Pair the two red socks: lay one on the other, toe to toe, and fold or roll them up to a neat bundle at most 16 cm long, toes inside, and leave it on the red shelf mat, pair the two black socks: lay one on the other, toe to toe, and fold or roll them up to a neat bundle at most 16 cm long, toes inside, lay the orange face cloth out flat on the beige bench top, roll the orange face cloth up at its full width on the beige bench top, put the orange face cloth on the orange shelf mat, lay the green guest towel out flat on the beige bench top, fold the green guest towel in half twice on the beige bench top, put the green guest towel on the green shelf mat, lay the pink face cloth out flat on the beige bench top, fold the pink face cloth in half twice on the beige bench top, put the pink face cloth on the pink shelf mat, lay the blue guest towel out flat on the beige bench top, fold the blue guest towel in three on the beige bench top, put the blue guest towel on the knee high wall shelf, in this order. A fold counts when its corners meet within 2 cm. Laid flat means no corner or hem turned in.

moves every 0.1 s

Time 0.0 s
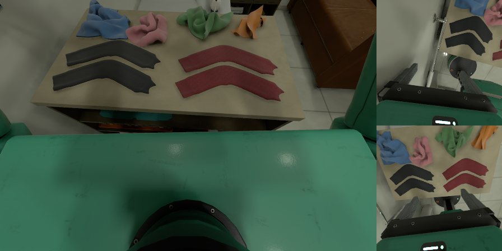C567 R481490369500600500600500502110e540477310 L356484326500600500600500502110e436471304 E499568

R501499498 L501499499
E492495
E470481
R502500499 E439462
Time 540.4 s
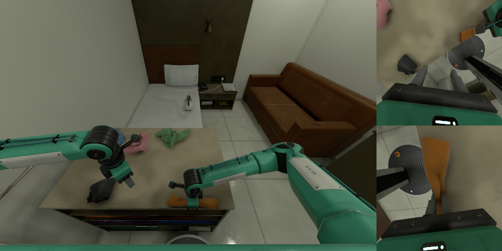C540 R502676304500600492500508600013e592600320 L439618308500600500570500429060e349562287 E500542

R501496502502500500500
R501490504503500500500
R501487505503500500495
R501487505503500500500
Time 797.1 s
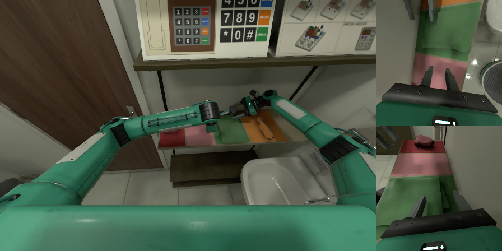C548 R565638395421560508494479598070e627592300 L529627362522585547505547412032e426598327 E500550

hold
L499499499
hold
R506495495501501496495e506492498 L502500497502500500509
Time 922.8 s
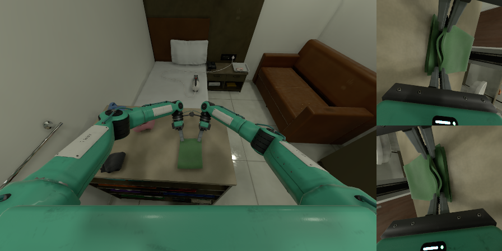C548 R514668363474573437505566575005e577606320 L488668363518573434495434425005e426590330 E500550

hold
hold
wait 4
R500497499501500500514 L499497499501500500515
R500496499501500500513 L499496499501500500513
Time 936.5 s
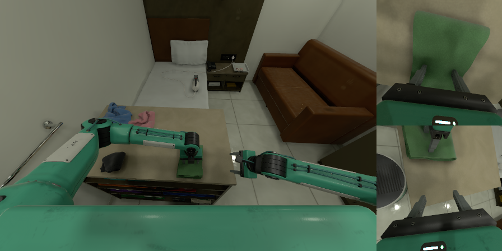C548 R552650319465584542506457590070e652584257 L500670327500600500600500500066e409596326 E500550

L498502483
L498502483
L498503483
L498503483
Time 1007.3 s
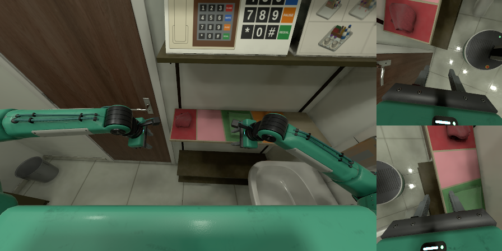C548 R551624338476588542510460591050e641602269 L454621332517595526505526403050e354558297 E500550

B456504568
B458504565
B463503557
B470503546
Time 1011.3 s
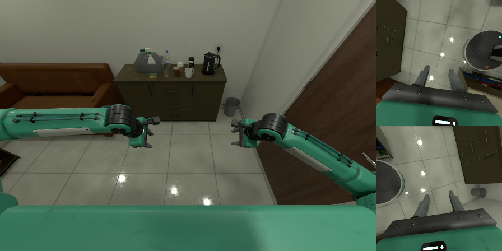C548 R551624339476588542510460591050e640603271 L454621333517595526505526404050e354558298 E500550

B501501522
B501501529
B500502535
B500502541
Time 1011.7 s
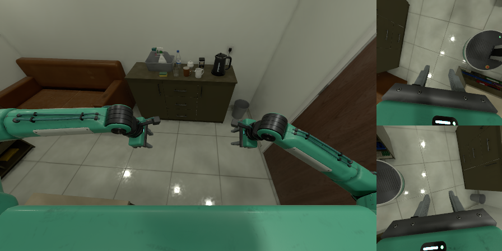C548 R551624339476588542510460591050e640603270 L454621333517595526505526403050e354558298 E500550

B501502547
B501502552
B501503557
B501503562
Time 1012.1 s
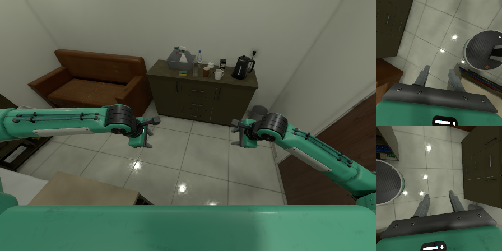C548 R551624339476588542510460591050e640603270 L454621333517595526505526404050e354558298 E500550

B501503567
B501503571
B502503574
B502503577
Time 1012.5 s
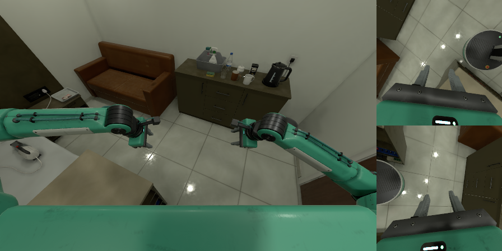C548 R551624339476588542510460591050e640603271 L454621333517595526505526404050e355558298 E500550

B501504580
B501504582
B501504584
B501504585
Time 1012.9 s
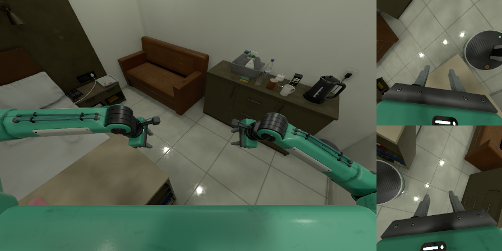C548 R551624339476588542510460591050e638603275 L454621333517595526505526403050e352558293 E500550

B501504585
B502504585
B502504585
B501504584
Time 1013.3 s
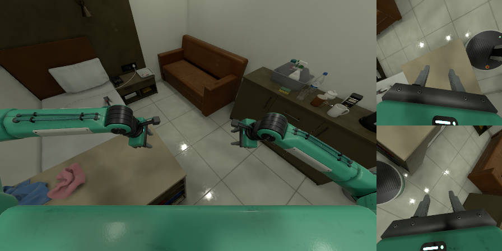C548 R551624339476588542510460591050e640603270 L454621333517595526505526404050e355558298 E500550

B501504582
B501503580
B501503578
B501503575
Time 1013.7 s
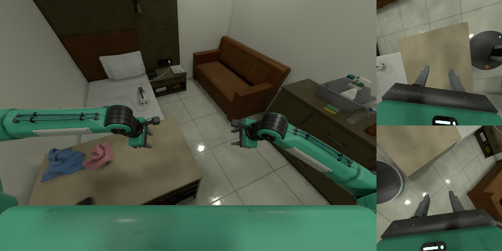C548 R551624339476588542510460591050e639603275 L454621333517595526505526403050e352558294 E500550

B502504571
B502503567
B501503563
B501503558
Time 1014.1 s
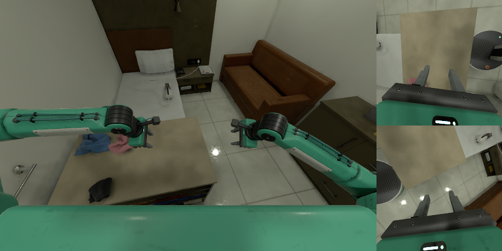C548 R551624339476588542510460591050e640603270 L454621333517595526505526403050e355558298 E500550

B501502553
B501502548
B500502542
B500502536
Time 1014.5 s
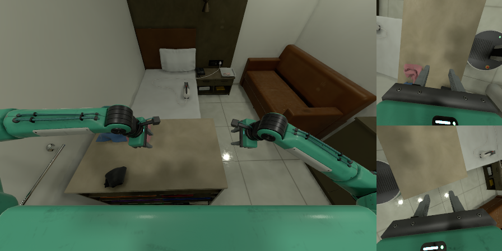C548 R551624339476588542510460591050e639603273 L454621333517595526505526404050e353558296 E500550

B501501530
B501501523
B500501517
B500501510
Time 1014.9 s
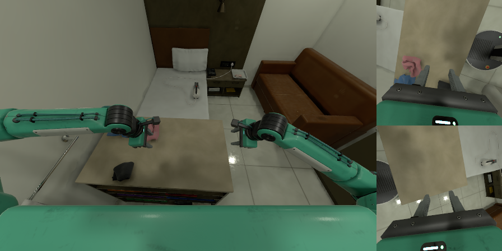C548 R551624339476588542510460591050e640603270 L454621333517595526505526403050e355558298 E500550

hold
hold
hold
R500501499 L500501499
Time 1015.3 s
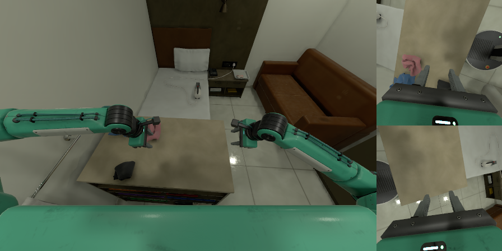C548 R551624339476588542510460591050e640603271 L454621333517595526505526404050e355558298 E500550

R500507499e499508501 L500507499e500508501
R500514499e499516501 L500514499e500516501
R500521499e499521501 L500521499e500521501
R500525499e499523499 L500525499e500523501
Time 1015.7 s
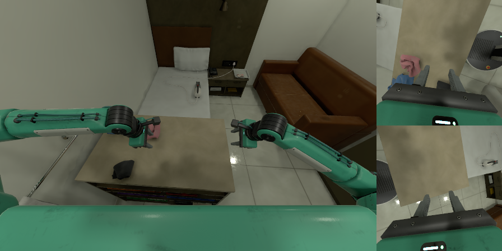C548 R551625339476588542510460591050e640603270 L454622333517595526505526404050e355558298 E500550

R500525499e499523499 L500525499e500524500
R500521499e499521501 L500521498e500522500
R499518499e499521502 L499519498e500520500
R499518499e499521502 L499518499e500520500
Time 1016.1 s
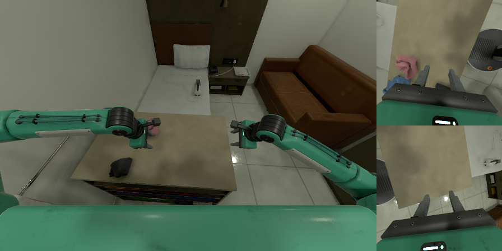C548 R551626339476588542510460591050e640603270 L454623333517595526505526403050e355559298 E500550

R500519499e499521501 L500519499e501521501
R500520499e500521501 L500520499e501521501
R500519499e499521501 L500520499e501521501
R500518499e499520501 L500518499e500519501
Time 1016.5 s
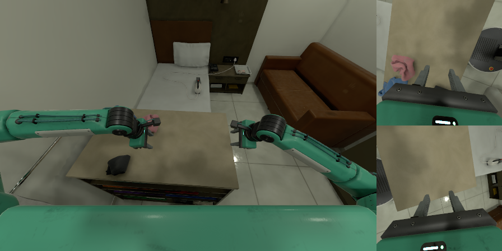C548 R551626339476588542510460591050e640603270 L454623333517595526505526403050e355559298 E500550

R500516498e499519502 L500516499e500518501
R500510499e499517504 L500510499e500514500
R500503499
hold
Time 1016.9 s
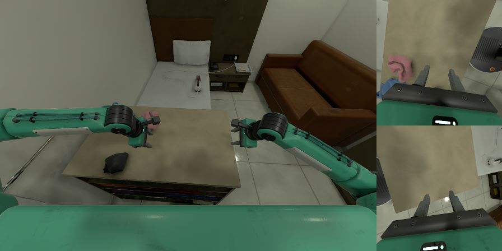C548 R551623339476588542510460591050e640603271 L454621333517595526505526403050e355558298 E500550

hold
hold
hold
R493500502500504506505 L494503512499501502504
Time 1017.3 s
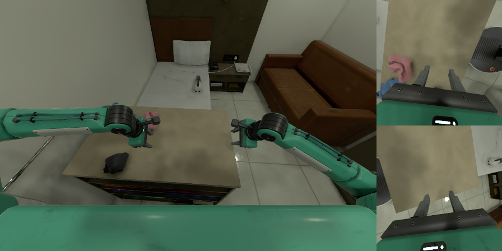C548 R551624339476588542510460591050e640603271 L454621333517595526505526404050e355558298 E500550

R487500505500509512503 L488506525498501504500
R484500506501510514500 L485507531497501504500
R484500506501510514500 L485507531497501504500
R484499505501510514500 L485506530498501504500
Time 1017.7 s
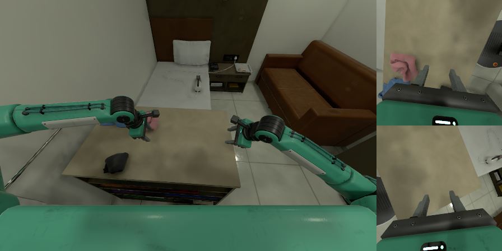C548 R545624342466582546530463588053e637608269 L448624346512597522502522402054e356558300 E500550

R485499505501511514500 L485506529498502505500
R485500505501511515500 L485506530497502505500
R485500506501510515504 L486507530497501505505e510498512
R485499506501510514500 L486507531498501504500e510497512
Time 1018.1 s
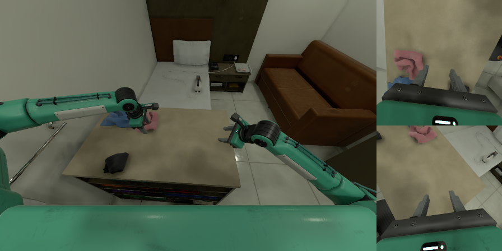C548 R538624344457573553551471581054e633616265 L442628359505598517498517402059e359558304 E500550

R485499506501510514504e483523493 L486506531498501504500
R484500505501510514500e481522490 L485506530498501505500
R485499506501510514500 L485506529498502505500
R484500505501510514500 L486508528498502504500
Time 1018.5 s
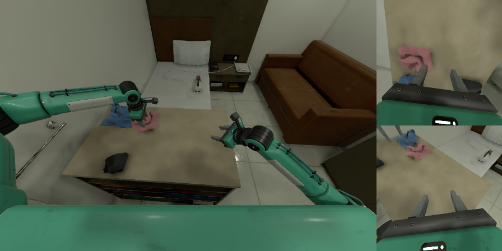C548 R531624347451563561568483572058e625626261 L436631373499599513495513401059e364556309 E500550

R484499506501511515500 L486507530498501504500
R485500506501511515500 L486507530498501505500
R486500505501509513505 L487506528498501505500
R492499502501506508500 L492503517
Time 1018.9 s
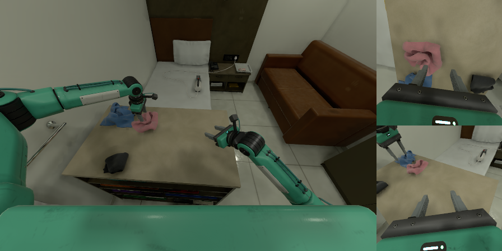C548 R526624350449553568579497561058e614636255 L430634384494599510493510401059e371558315 E500550

R498499500500502503497 L498500505500500501500
hold
hold
R500499499
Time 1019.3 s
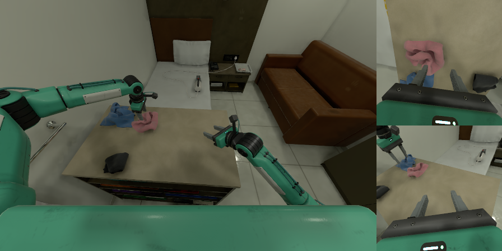C548 R524624351449550570581500559060e613637255 L429634387492599509492509401059e371558315 E500550

hold
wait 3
R499499499 L499499498
hold
L500499499
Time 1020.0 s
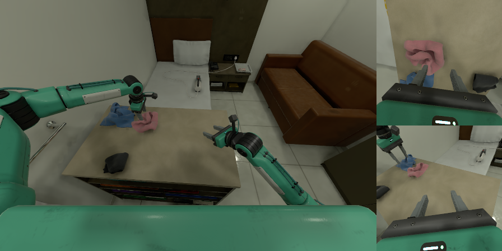C548 R524624351449550570581500559060e613637255 L429634387492599509493509401059e371558315 E500550

hold
hold
L501502497501494496503
L501505495502488493496
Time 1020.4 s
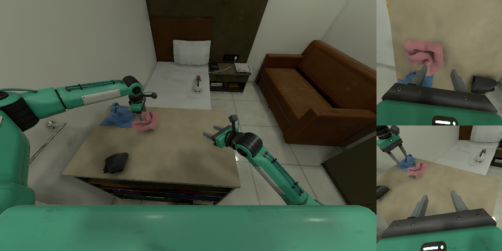C548 R524624351449550570581500559060e613637255 L429635387494599510496509401062e370559315 E500550

L501508494502485491500
L502508494502484491494
L502508495502484491500
L502508495502485491497
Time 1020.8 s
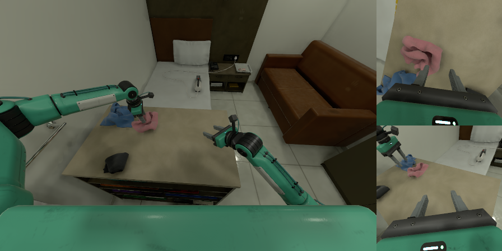C548 R524624351449550570581500559060e613637255 L430639385506599513524511403050e366563311 E500550

L502508495503485491500
L502507494503485491500e491506490
L502507494502485491500e492505491
L502507494502485491495
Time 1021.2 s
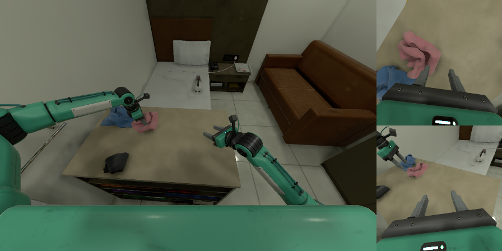C548 R524624351449550570581500559060e613637255 L431642383515597519546510412045e362565306 E500550

L502508494502485491500
L502507495503485491500
L503508495503485491500
L503507494502485491495
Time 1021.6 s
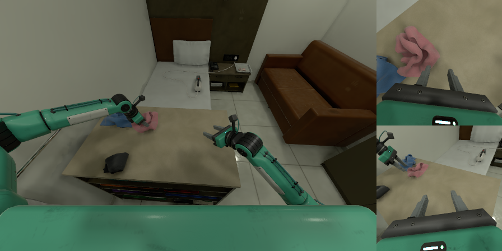C548 R524624351449550570581500559060e613637255 L431646381523594527566505425040e358569301 E500550

L503508494502485491500
L502509496503485492500
L503511497506485494500
L504511498508485496497
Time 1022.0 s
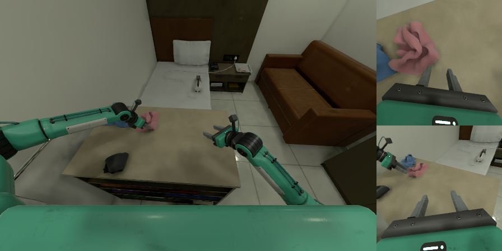C548 R524624351449550570581500559060e613637255 L433651380525589538582501442037e356573297 E500550

L503512498509485496500
L503512499510485496500e500514495
L503513499510485497500
L504513499509485497497
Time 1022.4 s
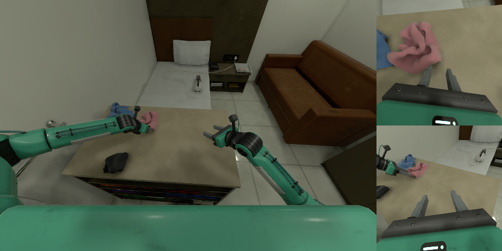C548 R524624351449550570581500559060e613637255 L434656380519581555593504462034e355579294 E500550

L504513499509485497507
L504512500510485497500
L504512500510485497500
L504512499510484497496
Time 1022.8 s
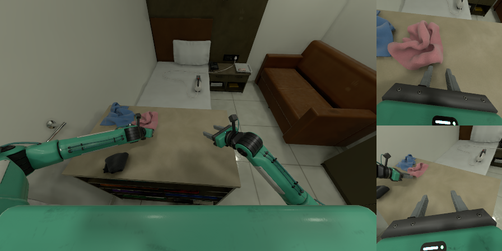C548 R524624351449550570581500559060e613637255 L435662380509572569599503485034e358591291 E500550

L503513499510484497500
L503512499509486497500
L502507499506491498500
L501502499
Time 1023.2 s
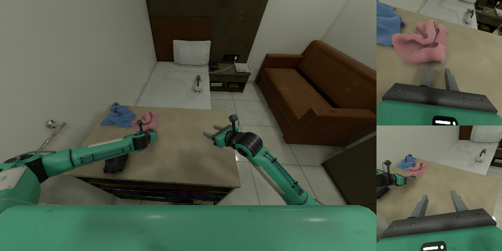C548 R524624351449550570581500559060e613637255 L436667380499564577600499502030e363601289 E500550

hold
hold
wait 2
L500493509496502500511
L498487518492503500522e502481517
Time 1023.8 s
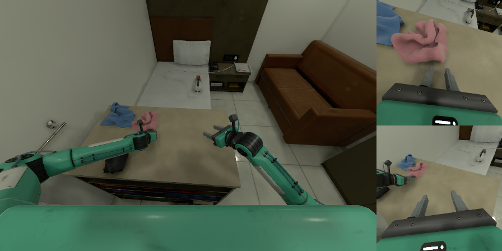C548 R524624351449550570581500559060e613637255 L436666381500566575600500501031e363601291 E500550

L498484522491503500500e503478520
L499487521491504500500
L499495517491503501500
L499503513492503501500
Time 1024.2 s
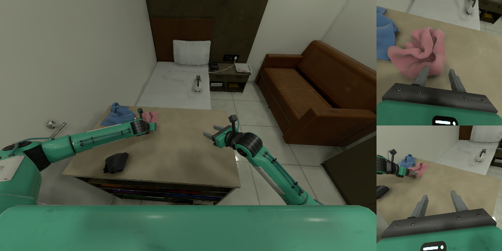C548 R524624351449550570581500559060e613637255 L435662390503575566600500496052e365593298 E500550

L500508510492503500500
L500508510492502500500
L500510506
L501511502499500500503
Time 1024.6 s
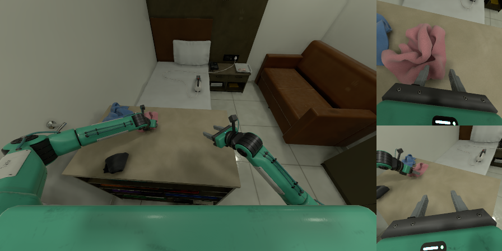C548 R524624351449550570581500559060e613637255 L435666395504582558600500493052e368592302 E500550

L500513499
L500511500500500500495
L501507499
hold
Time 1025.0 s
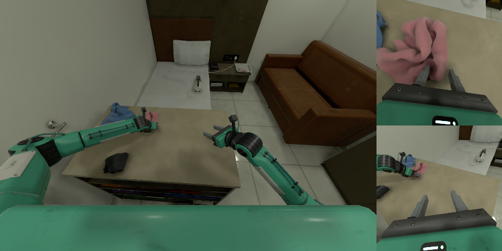C548 R524624351449550570581500559060e613637255 L435671395504582557600500493050e370595302 E500550

L500499499
L500499499500500500490
hold
hold
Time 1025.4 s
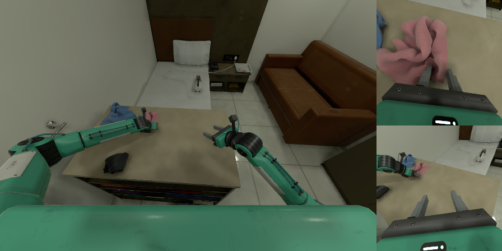C548 R524624351449550570581500559060e613637255 L435671395504582557600500493040e370595302 E500550

L500499499500500500490
hold
hold
hold
L500498500500500500490
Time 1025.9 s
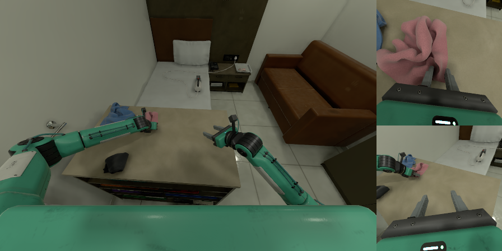C548 R524624351449550570581500559060e613637255 L435671395504582557600500493030e370595302 E500550

hold
L500499499
hold
L501499499500500500490
